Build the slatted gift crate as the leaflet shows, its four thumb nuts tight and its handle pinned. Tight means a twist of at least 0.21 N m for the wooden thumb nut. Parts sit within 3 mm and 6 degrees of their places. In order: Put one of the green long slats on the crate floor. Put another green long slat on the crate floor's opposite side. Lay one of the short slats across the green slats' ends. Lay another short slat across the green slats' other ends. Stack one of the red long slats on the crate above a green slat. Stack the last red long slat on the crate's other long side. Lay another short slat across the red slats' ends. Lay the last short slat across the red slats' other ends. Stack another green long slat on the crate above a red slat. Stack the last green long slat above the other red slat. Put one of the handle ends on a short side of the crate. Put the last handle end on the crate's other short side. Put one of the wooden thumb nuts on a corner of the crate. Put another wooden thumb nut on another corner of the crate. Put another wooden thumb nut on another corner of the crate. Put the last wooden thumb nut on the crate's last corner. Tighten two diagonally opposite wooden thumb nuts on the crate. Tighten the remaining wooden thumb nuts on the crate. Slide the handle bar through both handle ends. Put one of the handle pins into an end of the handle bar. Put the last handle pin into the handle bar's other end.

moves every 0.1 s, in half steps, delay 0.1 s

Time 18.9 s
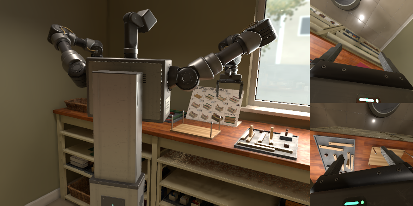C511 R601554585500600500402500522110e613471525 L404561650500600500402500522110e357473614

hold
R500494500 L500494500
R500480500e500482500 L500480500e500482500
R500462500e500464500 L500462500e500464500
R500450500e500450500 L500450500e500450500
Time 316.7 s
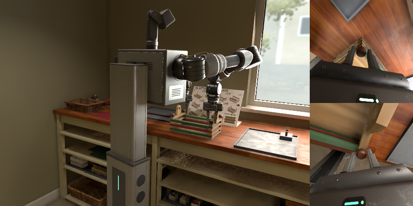C511 R589601618500600500600500498035e626497584 L554601694500600500599500512035e500507707

R500500500499366502500 L500498500500366500500e500496500
R500500500499366502500 L500500500500366500500e500502500
R499500502500368500500 L500500500500368500500e500500500
R500498500500368500500 L500498500500368500500e503498497
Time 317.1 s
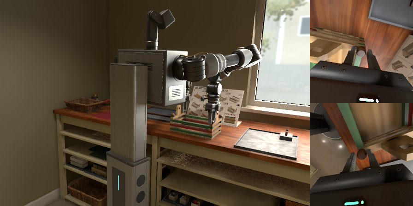C511 R589601618500600500556500583035e625495585 L554601693500600500543500590035e500507707

R500498500500368500500 L500498500500368500500e503498497
R501500498500368500500 L499500497500368500500
R501500498500376500465 L499500497498376499465e493516506
R500500500500416500500 L498500499498416499500
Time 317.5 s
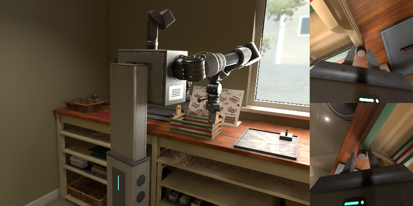C511 R589600618500600500471500596035e624493586 L554600693500600500458500591035e500508707

L500500500500464500500
R501500498500492500500
R501500498500508500500 L500500500500508500500
R500500500500548500500 L500500500500548500500
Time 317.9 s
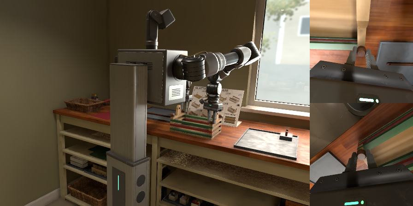C511 R589600618500600500438500579027e624492586 L554600693500600500428500569027e499509707

R500500500500594500500e500504500 L500500500500594500500
R500500500500624500500 L500502500500624500500
R500500500500632500500 L500502500500630500500e508470492
R500502500500630500500 L500500500500630500500
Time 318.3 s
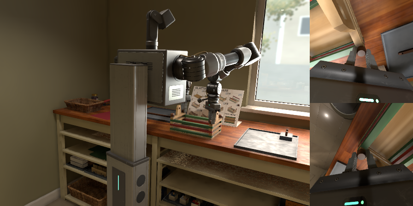C511 R589600618500600500473500596027e624493586 L554600693500600500460500592027e500507707

R500502500500632500500 L500500500500632500500
R500502500500632500500e504510495 L498500499500632500500e510470491
R500502500500630500500 L498500499500630500500
R501502498500630500500 L498500499500630500500
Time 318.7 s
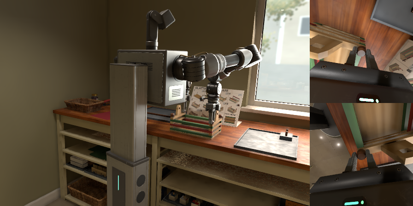C511 R589600619500600500566500575027e625496584 L554600693500600499554501584027e502501705

R501500498500630500500e504510495 L498500499500630500500
R501500498500628500500 L500500500501630498500e508484491
R501500498500630500500 L500500500501630498500e503498497
R501500498500630500500 L500500500501628498500
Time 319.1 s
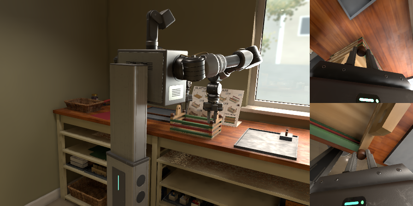C511 R589600619500600500600500498027e626497584 L554600693500600499599500512027e503496703

R501500498500630500500 L500500500500630500500e500500500
R501500498500630500500 L500500500500630500500e500500500
R501500498500632500500 L500500500500632500500e499506502
R501500498500630500500 L500500500500630500500e500500500
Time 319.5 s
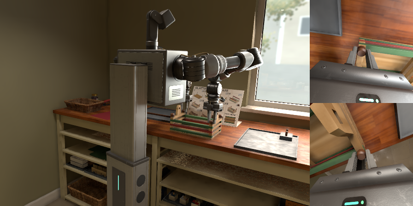C511 R589601619500600500563500422027e627500583 L554600693500600500573500432027e504496703

R501500498500630500500 L500500500500630500500e500500500
R501500498500630500500 L498500499500630500500e497502503
R501500498500624500500 L498500499500624500500
R499500497500584500500 L498500499500584500500
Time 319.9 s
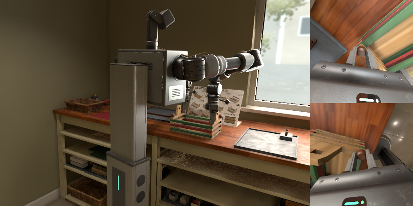C511 R589601618500600500482500402027e628502582 L554600693500600500496500400027e504496703

L499500497500540500500
hold
hold
R500500500500542500500e499498502 L499500497500542500500e496508505
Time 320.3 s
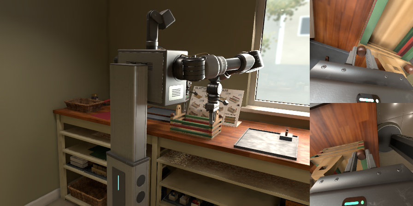C511 R589601618500600500448500415026e628503582 L554601693500600500460500408027e504495702

R500502500500584500500 L499500497500582500500
R498502499500608500500 L499500497498608499500e496508505
R497500501500604500514 L499500497498604499514
R500500500500570500510 L499500497500570500511
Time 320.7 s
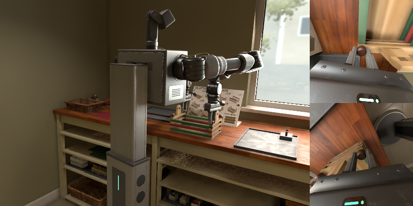C511 R589601618500600500417500444028e628503582 L554601693500600501426500433027e504496703

hold
R498500499
hold
R499500502500500500500
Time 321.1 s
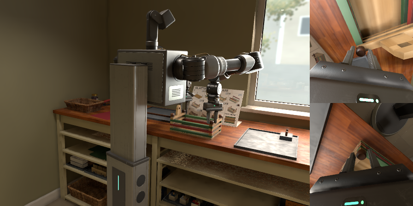C511 R589601618500600500404500472038e628504581 L554601693500600501409500459038e504495702

hold
R500500500
hold
hold
hold
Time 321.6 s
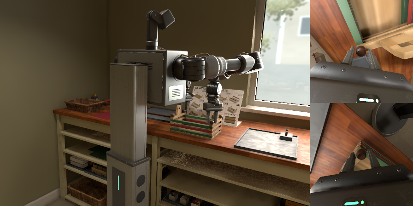C511 R589601618500600500404500472038e628504582 L554601693500600501409500458038e504495703

hold
R498478499 L500482500
R498454499e499460493 L499458502
R502422501500494500500e497434486 L498426499500496500500
R504410502500482500500e495426481 L493412495500486500500
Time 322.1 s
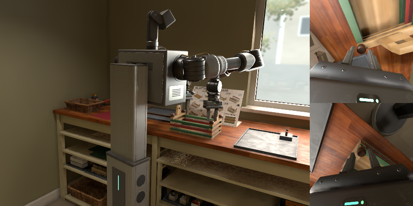C511 R589595619500600500404500472038e628501581 L554596694500600501409500458038e503493702

R510422513500448500500e493438486 L488424482500452500500
R516450524500412500500e491458496 L481450472500416500500
R522476535500388500500e491476505 L480474465497392501500
R526488540500380500500e489482510 L480486465497384501500
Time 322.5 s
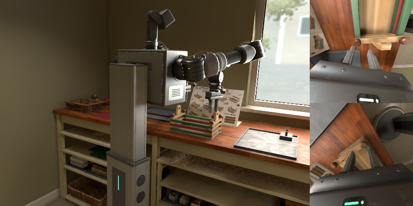C511 R590583620500600500417501444038e627490578 L552583690500600501425501434038e498485703

R526492540498378499500 L479494467500382500500
R525494537500378500500 L478494465500380500500
R520496535500380500500 L476494464500380500500
R520498535500380500500e486488518 L475494461499380502500e498504504
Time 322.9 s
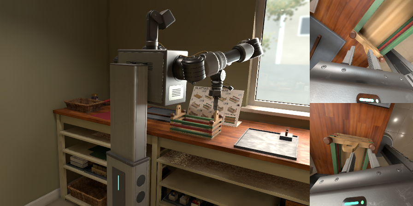C511 R596581628500600500484500401038e625487581 L548581684500600500493500400038e496487705

R519500537501378498500e482484521 L476496464499380502500e501492498
R522500535502378501500e482484521 L478500465500382500500e501494498
R522502535502378501500e482486521 L478502465500382500500e499506502
R524500536500378500500 L477500462500382500500e503498497
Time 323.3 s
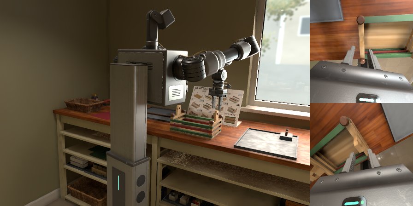C511 R600581636499600500568500426038e622484585 L543580676500600500574500432038e495487706

R523500538501378498500 L476498464500380500500e506486492
R523498538501378498500 L476498464500380500500e505488493
R524502536502378501500 L476500464498380499500e503502499
R524502536502378501500e486502522 L476502464497380501500e505510498
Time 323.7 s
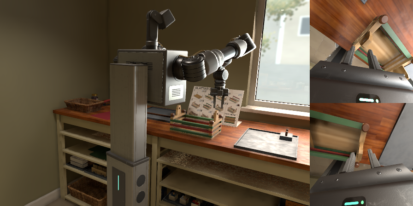C511 R604581643500600500600500499038e618481590 L538580669500600501600500506038e496486705

R524504534500380500500e489510521 L478504465499382502500
R522506535500378500500e490518524 L479506463499380502500
R524512536500378500500e490522524 L479512463500380500500
R520518535500380500500e489526526 L478520465500382500500
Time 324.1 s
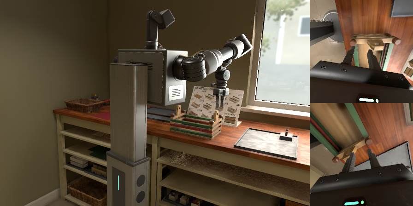C511 R609581649500600500577500564038e615482594 L535581663500600500573500568038e498488704

R517532531501394498500e491534527 L481534468500398500500
R515542526500412500500e492536525 L483542473500416500500
R511542516500446500500 L489542484500450500500
R507532505 L494532493
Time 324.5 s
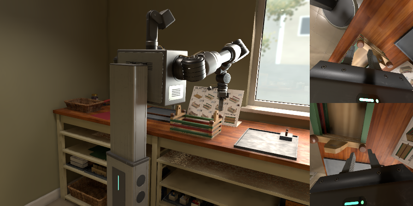C511 R612588656500600499511501599038e613489600 L530588656500600501508499600038e502493703

R500520500 L498522499
R499510497 L498512499498500499500
R500504500
hold
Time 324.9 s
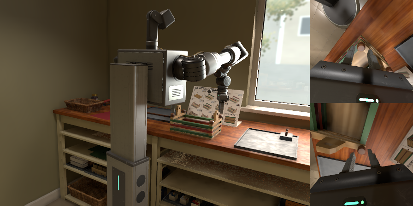C511 R613592656500600500506500600038e612492601 L530592656500600500503500600038e503497703

hold
hold
hold
hold
L500500500
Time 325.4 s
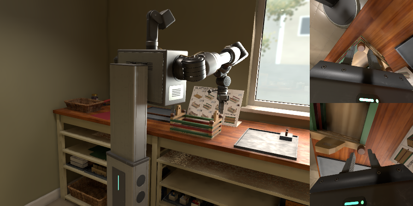C511 R613592656500600500506500600038e612492601 L530592656500600500503500600038e503498704

L501500498
hold
hold
hold
R499504497500482500500 L500506500500486500500
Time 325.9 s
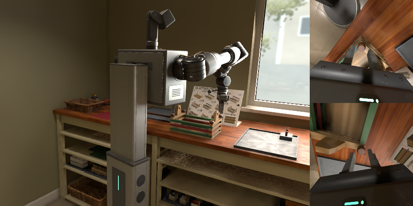C511 R613592656500600500506500600038e612492601 L530592656500600500503500600038e503498704

R499512497500464500500 L500512500500476500500
R498522499500456500500 L500522500500474500500
R500528500500460500500 L500526500500480500500
R502530501500476500500 L501528498500488500500
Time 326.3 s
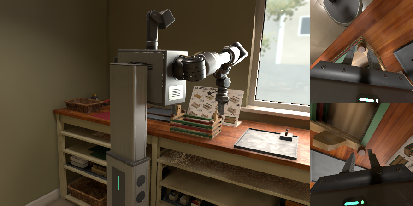C511 R613595656500600500484500599038e612492602 L530595656500600500490500599038e503500704

R502528501500490500462 L501526498500494500462
R500518500 L501516498
R498508499
L500500500
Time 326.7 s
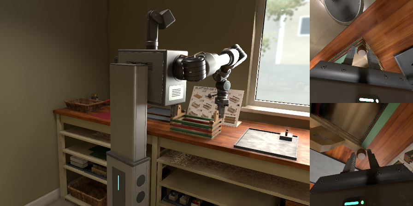C511 R613599656500600500477500597028e611495603 L530599656500600500486500599029e504504704

L499500497
hold
R498500499500508500500 L499500497500510500500
R498500499500548500500 L499500497500550500500
R498500499500594500500 L501500498500596500500e504492495
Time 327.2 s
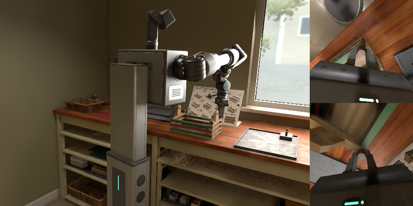C511 R613599656500600500481500598026e611495603 L530599656500600500490500599026e504504704

R498500499502626501500 L498500499500626500500
R498500499502634501500 L498502499500632500500
R498500499500634500500 L500502500500632500500
R500500500500634500500 L500502500500634500500e504494495
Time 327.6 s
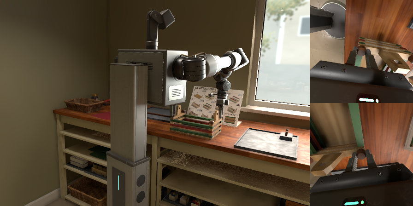C511 R613600656500600500557500582026e614500601 L530599655500600500565500576026e504503703

R499500502500634500500 L499502502500634500500
R497500501500634500500 L499502502500634500500
R497500501500632500500e506520496 L499502502500632500500e501492498
R499500502500632500500e503510497 L501502503500632500500
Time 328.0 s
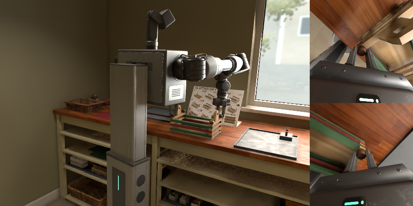C511 R613600656500600500600500507026e616507600 L530599655500600500600500498026e505502703

R499500502500632500500e500498500 L502502501500632500500
R499502502500634500500e503502499 L502502501500634500500
R502502501500634500500e501502498 L502502501500634500500
R502502501500632500500e500500500 L504502502498632499500
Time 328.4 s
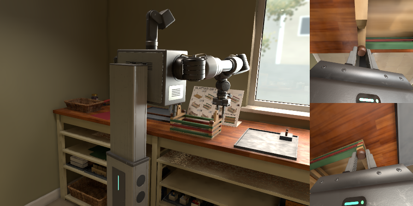C511 R612600656500600500569500427026e617508599 L530599655499600500561500421026e505500702

R502502501500634500500e500502500 L504502500498632499500
R502502501500632500500e500500500 L504502500498632499500
R502502501500632500500e497498503 L505502498501632498500
R502502501500632500500 L503502497499634497500
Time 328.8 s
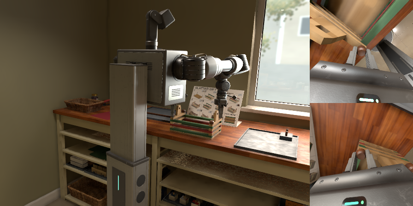C511 R612600656500600500487500401026e617508599 L530599656499600500478500402026e506499702

R502502501500632500500e499498502 L503502497498632499500
R501502498500634500500e500496500 L503502497498632499500
R501500498500634500500e500498500 L503502497500634500500
R502500496500634500500e501504498 L503504497500634500500
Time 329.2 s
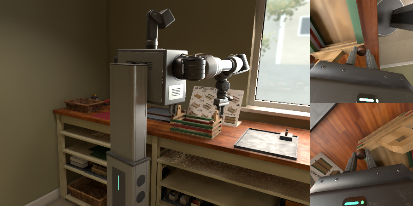C511 R613600656500600500415500447026e617507600 L530599656500600500411500455026e506498701

R500502496500632500500e500498500 L503504497500634500500
R500502496500632500500e500498500 L502502496500632500500
R500502496499634502500 L502502496500634500500
R498502495499626502500 L502504496499626502500e504494495
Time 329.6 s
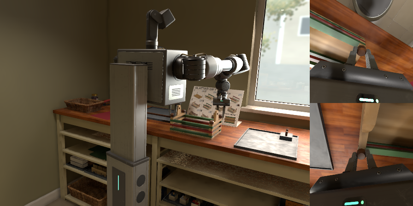C511 R613600656501600500405500532026e617508600 L530599656500600500409500541026e507496700

R498502495499584502500 L502502496499584502500
R497502497500538500500 L500502496500538500500
R497502497
hold
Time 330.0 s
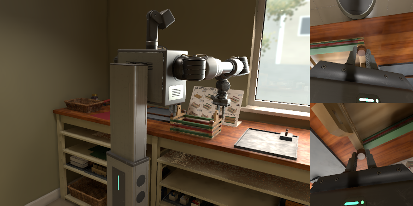C511 R613600656501600500432500573026e617511599 L530599656500600500439500579026e507495700

hold
R501500498500500500500 L501500498500500500500
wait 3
R498500499500498500514 L499502497500498500515
R496502498499490502509e498486504 L499502497500490500509
R496502498499450502500 L499502497500450500500
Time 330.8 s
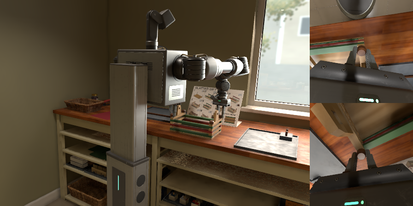C511 R613600656501600500432500573026e617511599 L530599656500600500439500579026e507495700

R498500499500406500500e493464506 L501502498500406500500
R500500500500378500500 L500500500500378500500
R500498500500370500500 L499500502500370500500
R500498500500370500500 L499498502500370500500e496504505
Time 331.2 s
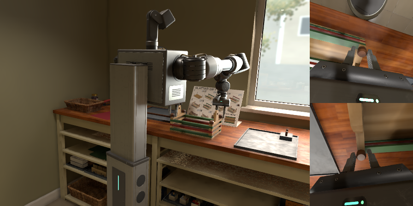C511 R613600656500600500405500530035e616506600 L530600655500600500408500539035e507497700

R498498499500370500500 L500500500500370500500
R501498498500370500500 L500500500500370500500
R501498498500370500500 L500500500501368498500e499506502
R502498501500368500500e497492501 L500500500501368498500
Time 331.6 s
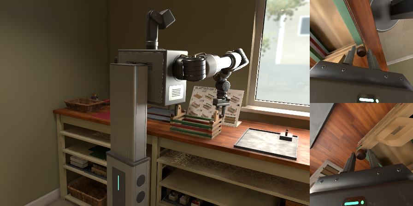C511 R612600656500600500416500446035e614500601 L530600655499600500411499455035e506498701

R499498502500370500500e503506497 L500500500500370500500
R500500500500370500500e507512494 L500500500500370500500
R500500500500368500500 L501498498500368500500
R500500500500368500500e500500500 L499500497500368500500
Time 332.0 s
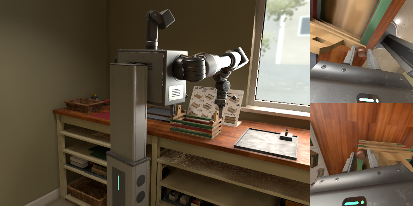C511 R613600656500600500486500401035e614500602 L531600656500600500477500403035e506499702

R498500499500370500500e500500500 L498500499500370500500
R497500501500372500500e503504497 L497500501500370500500
R500500500500370500500e500500500 L500500500500370500500
R501500498500370500500e500500500 L500500500500370500500
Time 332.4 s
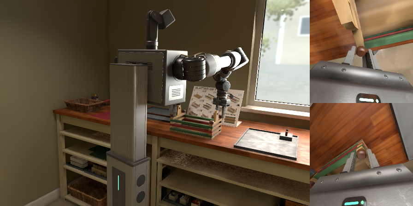C511 R612600656500600500567500426035e614500602 L530599656500600500560500420035e505501702

R501500498500370500500e501498498 L500500500500370500500
R499500497500368500500e501496498 L500498500500368500500
R500500500500378500465e504502495 L498500499500378500465
R500500500500418500500 L500500500500418500500
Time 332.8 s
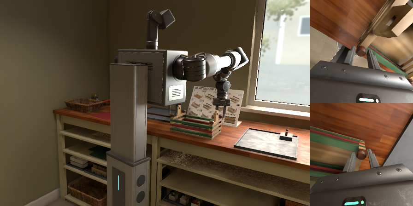C511 R613600656500600500600500493035e614499602 L530600656500600500599500484035e505502703

R500500500500464500500
L501500498500492500500
hold
R498500499500500500500
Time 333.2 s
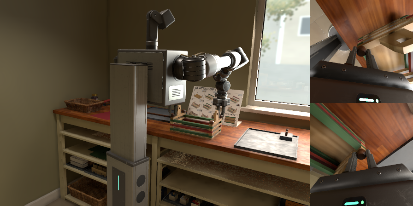C511 R613600656500600500592500540027e614500601 L530600656500600500595500531027e505503703

R498500499500508500500 L501500498500508500500
R498500499500548500500 L501500498500548500500
R498500499500594500500 L503500499500594500500e504492495
R498500499500624500500 L503500499500624500500
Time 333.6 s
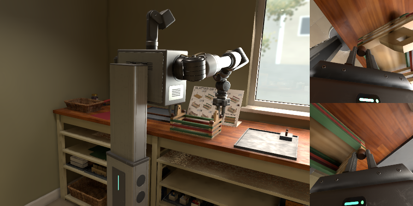C511 R613600656500600500595500530027e614500601 L530600656500600500598500522027e505503703

R498500499500630500500 L503500499500632500500
R498500499502634501500 L503500499500634500500
R498500499502634501500e507522494 L503502499500634500500e504492495
R500500500500632500500 L503502499500632500500
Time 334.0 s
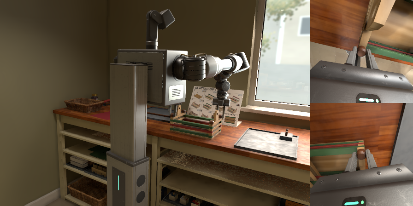C511 R613600656500600500586500450027e616506600 L530600656500600500581500442027e505502702

R500500500499632502500e499502502 L503502497500632500500
R500500500500630500500e503498499 L503502497498632499500
R500500500500630500500e503498499 L503502497498632499500
R500500500500630500500e503500499 L503502497498632499500
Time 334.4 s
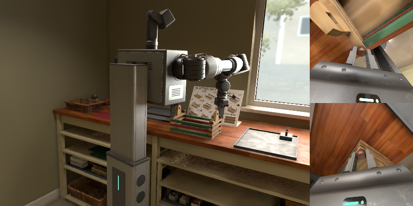C511 R613600656500600500517500401027e617508600 L530600656500600500508500400027e506500702

R501500498500630500500e503502499 L503502497500630500500
R501500498500630500500e500500500 L503502497498632499500
R501500498502630501500e501496498 L503502497498632499500
R500500500502630501500 L503500497498632499500
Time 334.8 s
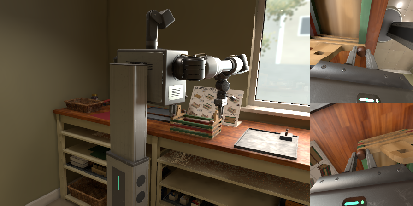C511 R613600656500600500435500424027e617508600 L530600656499600500428500430027e506498701

R500500500500632500500e503500499 L503500497501632498500
R500500500500632500500e497498503 L503500497500632500500
R498500499500630500500e500498500 L503500497498632499500
R498500499500630500500 L503500497498632499500
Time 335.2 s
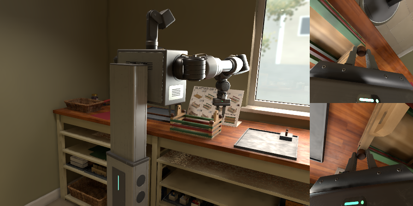C511 R613600656500600500400500501027e617508600 L530600656500600501401500510027e507497700

R498500499500624500514e503520497 L503500497498626499515e502488496
R498500499500582500508 L503500497500582500508
L503500497500538500500
R500500500502508501500
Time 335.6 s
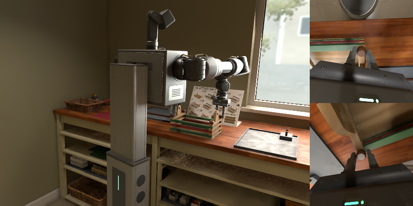C511 R613600656500600499429500570039e617511599 L530600655500600500435500576035e507495700

hold
R499500502500500500500
R499500502500492500500 L498500499500492500500
R500500500500450500500 L498498499500450500500
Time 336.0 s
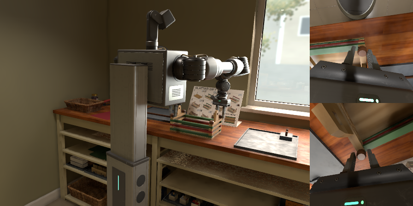C511 R613600656500600500431500573035e617511599 L531600655500600500438500579035e508495699

R501500498500404500500 L498498499500404500500
R501500498500376500500e493468506 L500500500501376498500
R500500500500368500500 L499502502501368498500
R500498500500368500500 L499500502500368500500e496504505
